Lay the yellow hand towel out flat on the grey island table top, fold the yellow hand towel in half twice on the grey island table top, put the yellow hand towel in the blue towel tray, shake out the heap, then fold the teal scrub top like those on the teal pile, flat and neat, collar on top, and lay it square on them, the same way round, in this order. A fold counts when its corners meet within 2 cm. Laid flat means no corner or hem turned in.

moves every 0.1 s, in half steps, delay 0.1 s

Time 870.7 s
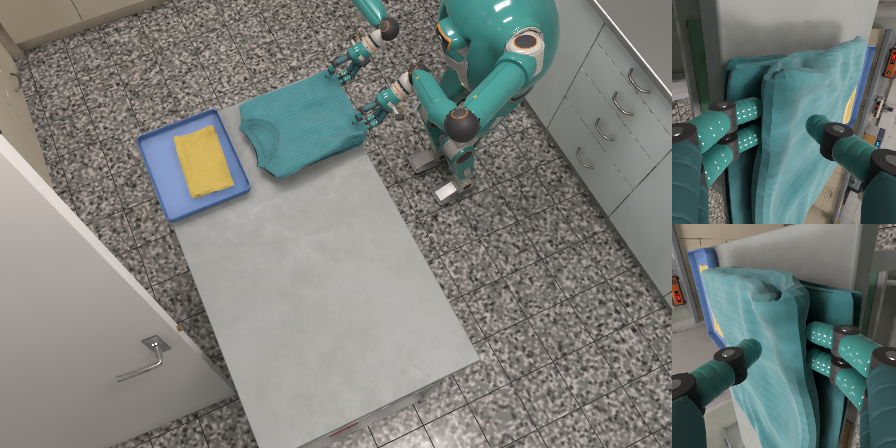C566 R497929574425557467552582523034t500474645i512525647m488525647e508888661 L518929530425557466448418476034t500526646i512476647m488475647e583866485

R520500510t500496500i500504500m500504500 L520498507i500496500m500497500
R523500510i500504500m500503500 L522498509t500504500i500496500m500496500
R522498509m500502500 L520498510
R512498505 L513498506
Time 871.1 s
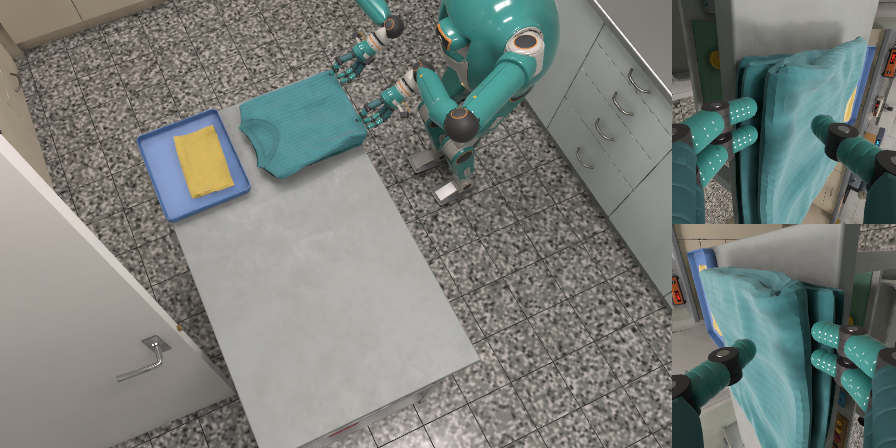C566 R502929576425557466552582524042t500470645i512529647m488529647e508889661 L522929532425557466448418476042t500530646i512471647m488471647e582866485

hold
R500500500
hold
R500496500499500499500t500496500i500504500m500504500 L500496500500500497500t500504500i500496500m500496500
R500476503502500491500e493472502 L501476499504500490500
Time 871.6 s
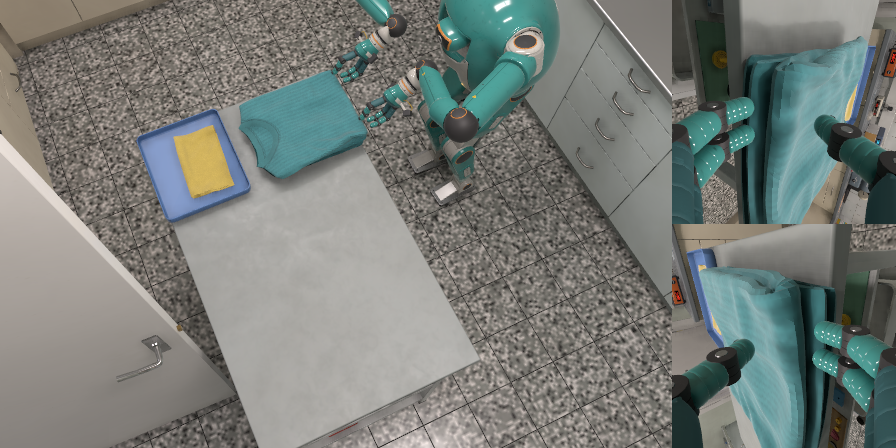C566 R503928577425557467552582523043t500469645i512530647m488530647e508890660 L524929532425557466448418476044t500531646i512470647m488470647e582866485

R500454506508500483500t500496500m500504500 L506454497508500483500e521442489
R503442508510500480500t500494500i500505500m500506500 L506442497509500478500t500505500i500494500m500494500
R502440507509500478500t500496500i500504500m500504500 L501438496507500477500t500504500i500496500m500496500
R481442497510500477500t500491500i500509500m500509500 L481440488509500475500t500509500i500491500m500491500
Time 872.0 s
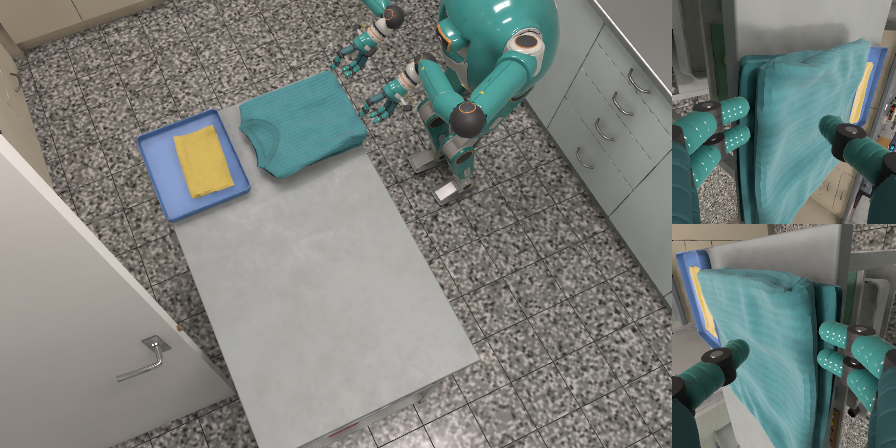C566 R503920578432566469560575527053t500465645i512534647m488534647e507882661 L524921532432566469440425473053t500536646i512466647m488466647e586857483

R458444484512500475500t500497500i500504500m500504500 L459440479513500474500t500503500i500497500m500497500
R448442477513500474500t500490500i500510500m500511500 L451442474513500474500t500510500i500490500m500490500
R449440476511500473500t500496500i500504500m500504500 L451442474512500475500t500504500i500496500m500496500
R452440475510500474500t500489500i500511500m500511500 L449440476512500475500t500511500i500489500m500489500
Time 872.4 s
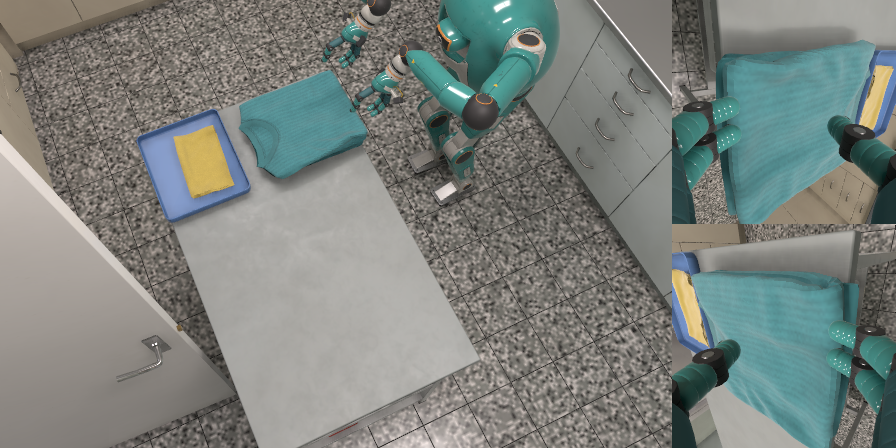C566 R495907575447581476574558533071t500456645i512543647m488544647e506870659 L517907528448582475426442467071t500545646i512457647m488457647e591845483

R451440480512500475500t500496500i500504500m500503500 L451438477513500474500t500504500i500496500m500496500
R450440481512500475500t500489500i500511500m500511500 L451440474510500474500t500511500i500489500m500489500
R448440480509500475500t500497500i500503500m500503500 L449442473510500474500t500503500i500496500m500496500
R447442479510500477500t500490500i500510500m500511500 L448442474512500475500t500510500i500489500m500489500
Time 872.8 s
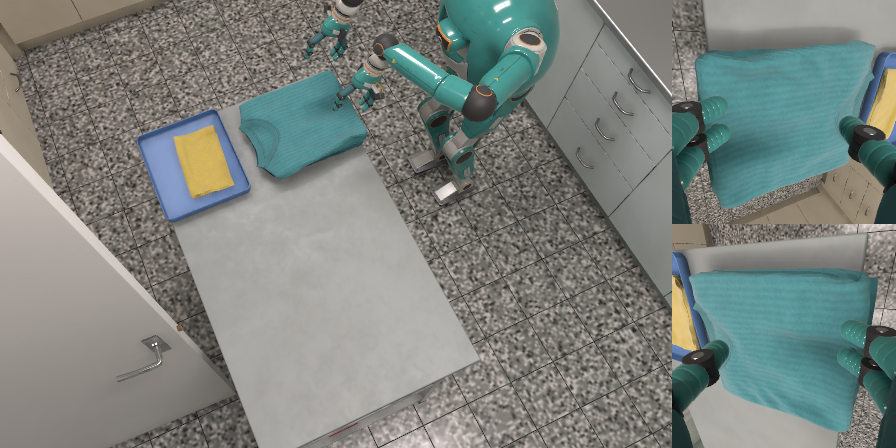C566 R486895571461591483583542537084t500449646i512550647m488550647e507864653 L508895523462591482417458462085t500552646i512450647m488450647e588842487

R451446480510500477500t500490500i500510500m500510500 L451446477510500477500t500510499i500490499m500490499
R471466487508500485500t500491500 L470466486506500487500
L488488495
Lt500501500
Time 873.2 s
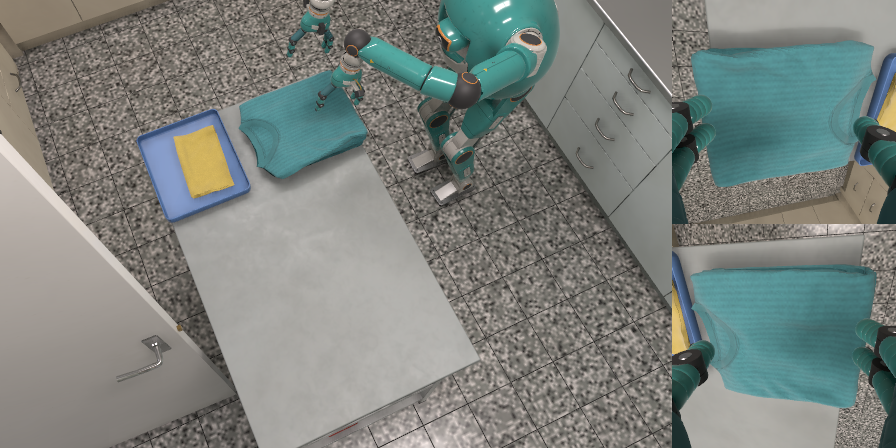C566 R478885567477597490588525540108t500437646i512562647m488562647e509856640 L498885519477597490412475460108t500563645i512438646m488438646e580841495

R499500501 Li500499500
R497506503t500505500i500498500m500497500 L501506499500500500500t500495500i500505500m500505500e503494500
R498532511i500497500 L507534495t500491501i500506501m500506501
R497558521500500497500t500505500i500493500m500493500 L514560494501500499500t500497500i500504500m500504500
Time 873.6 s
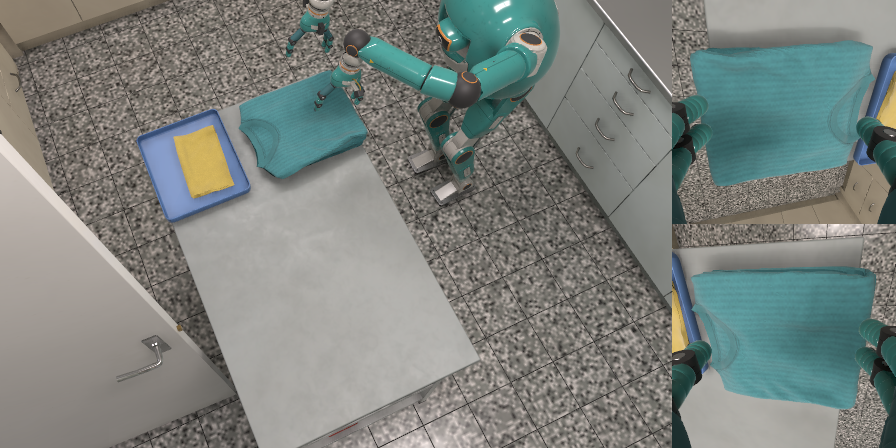C566 R477885567476597489588526540108t500437646i512562647m488562647e509857641 L499885519477597489412475460108t500563645i512438646m488438646e580841495

R500574524i500497500m500497500 L518576492501500496500t500498500i500506500m500506500
R501572520500500497500t500506500i500494500m500493500 L518572492t500496500i500509500m500509500
R502572521501500496500t500509500i500490500m500491500 L519574491501500499500t500491500i500505500m500505500
R503572524t500509500i500490500m500490500 L521576489503500497500t500491500i500508500m500508500e512526478
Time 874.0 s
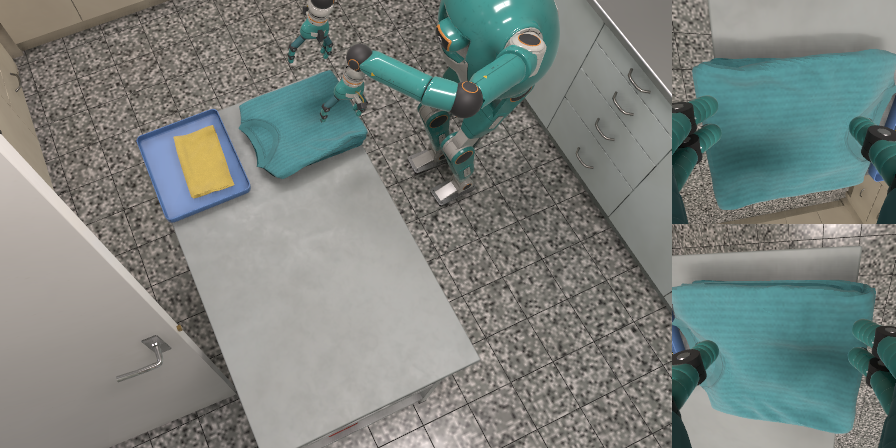C566 R477901572478597490589524540094t500444646i512556647m488555647e506867649 L503902517479597490411477460092t500556646i512448647m488447646e583848489

R504572525503500497500t500507500i500490500m500490500 L519576491t500492500i500505500
R504566525t500506500i500496500m500496500 L517570491500500497500t500494500i500505500m500505500
R502540515t500505500i500496500m500496500 L511544494t500495500i500505500m500505500
R500514506t500497500 L504516498501500499500t500499500i500506500m500506500
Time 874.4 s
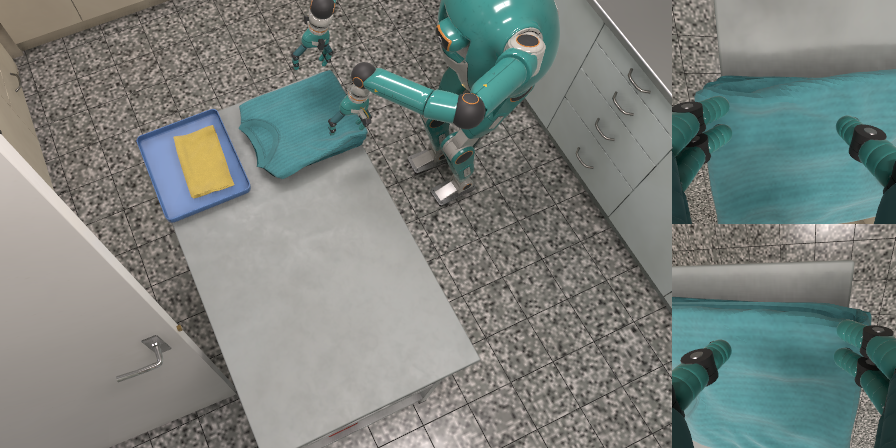C566 R478916578480598491589522540076t500453646i512546647m488545647e506873655 L507917515481598491411479460076t500547646i512453647m488453646e584853486

Rt500506500i500490499m500490499 Lt500502500i500503500m500503500
Rt500502500i500498500m500499500 Lt500499500
Rt500507499i500496499m500496499 Lt500495500i500505500m500505500
R495496512501500496500t500500499i500503500m500503500 L506492497t500485498i500512499m500512499
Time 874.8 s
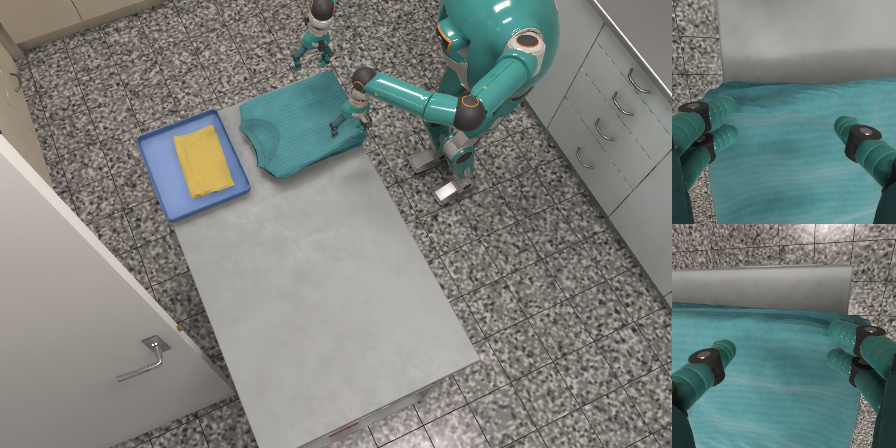C566 R478916578480598491589522540067t500456646i512540647m488540647e506873655 L507918515481598491411479460072t500546646i512457647m488457646e584854486

R486488528503500494500t500499500 L517478494t500499500i500499500m500499500
R481482539502500491500m500503500 L524468492
R481482542504500490500 L526468492
R479482541504500490500 L524468492
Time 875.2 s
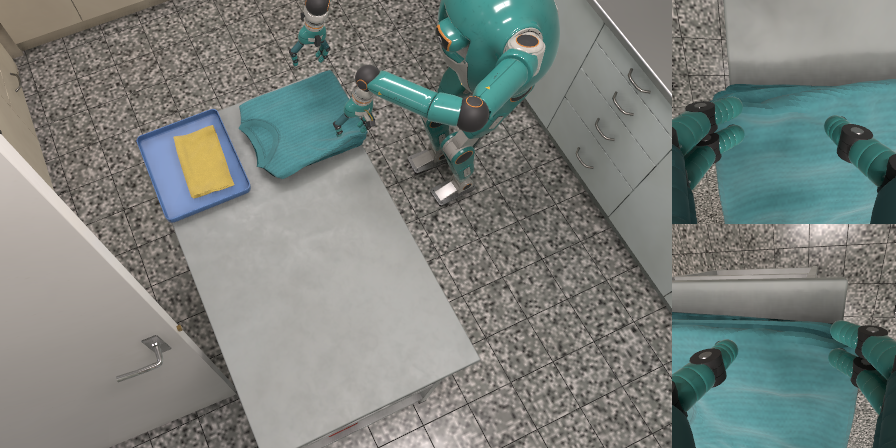C566 R475914584485599493590517540069t500456646i512542647m488542647e506872658 L510913514481598491411479460066t500542646i512459647m488459646e588851483

R478482539505500491500 L522468490
R486486528504500493500 L517476494
R495494514 L508490497
hold
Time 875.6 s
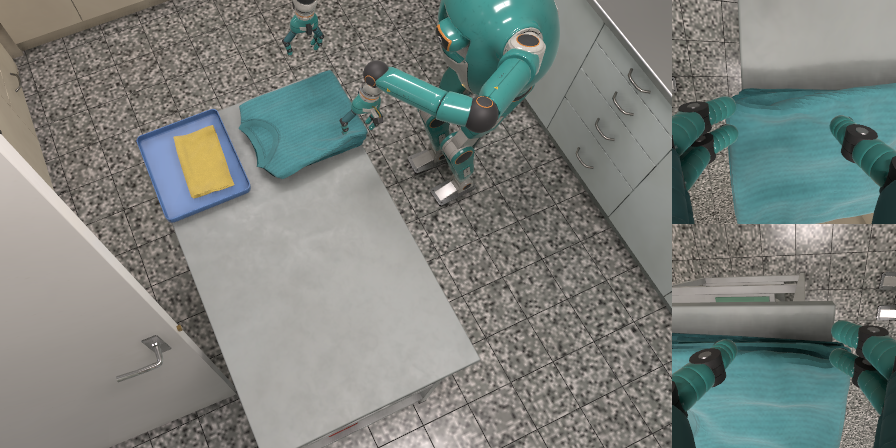C566 R472911591491599495591511541070t500456646i512542647m488543646e506870660 L514907512481598491411479460069t500543646i512457647m488457646e592849482

hold
hold
B502501500
B506505500
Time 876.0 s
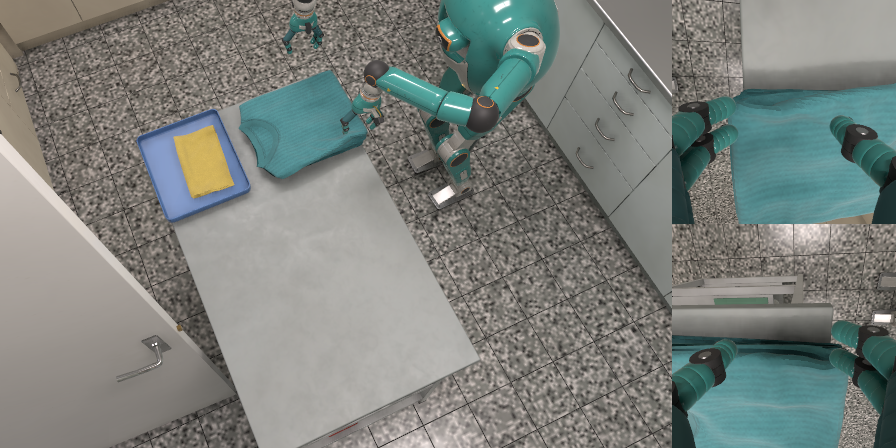C566 R472910591491599495591510541070t500456646i512542647m488543646e506870660 L515907512481598491411479460069t500543646i512457647m488457646e592849481

B512510500
B518515500
B524519500
B530523501
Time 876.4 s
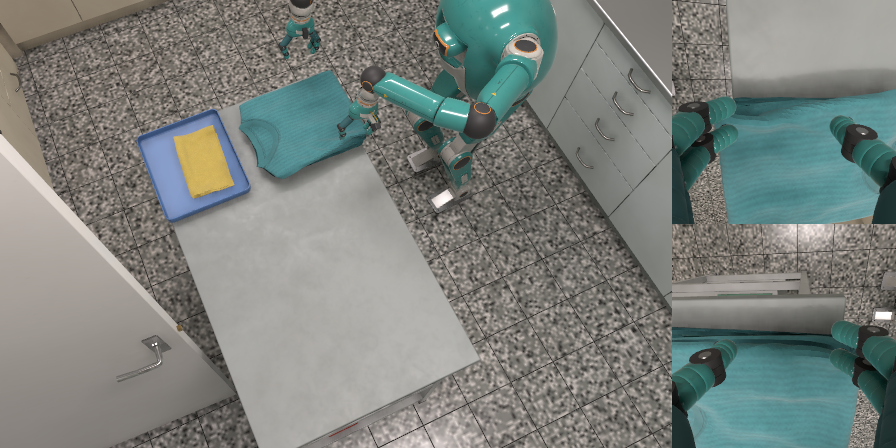C566 R469910585491599495591510541070t500456646i512542647m488543646e504870655 L511907505481598491411479460069t500543646i512457647m488457646e589849476

B535527501
B538530500
R498500496 B541533500
B544535501
